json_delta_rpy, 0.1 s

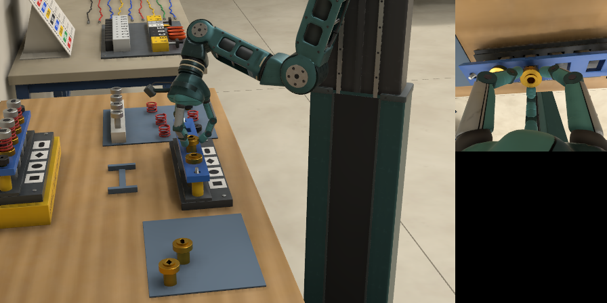R 126 -354 957, 1 0 -100, -100 7 -1, 34, tips 0 -25 152, 22 13 152, -23 13 152. Base. Camera 1592 364 1627, -84 -36 -40, -38 92 -1

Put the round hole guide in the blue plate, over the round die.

{"arm": {"position": {"x": -0.3, "y": -0.9, "z": -2.2}, "grip": 0.13}}
